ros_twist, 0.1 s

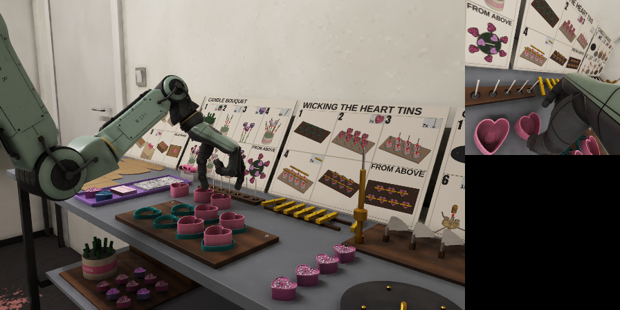R 649 -1 66, 0 0 -100, 69 -72 0, 42, tips 19 14 149, 19 98 150, 8 53 89, -13 48 80. Base. Camera -26 -736 329, 68 71 -19, 72 -70 0

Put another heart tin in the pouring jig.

twist: {linear: {x: -0.001, y: 0.006, z: -0.037}, angular: {x: 0.00, y: 0.00, z: 0.00}}
gripper: {position: 0.042}
thumb: {thumb_x: 0.000, thumb_y: 0.000, thumb_z: 0.000}
index: {index_x: 0.000, index_y: 0.000, index_z: 0.000}
middle: {middle_x: 0.000, middle_y: 0.000, middle_z: 0.000}
ring: {ring_x: 0.000, ring_y: 0.000, ring_z: 0.000}
cmd_vel: {linear: {x: 0.000, y: 0.000}, angular: {z: 0.00}}
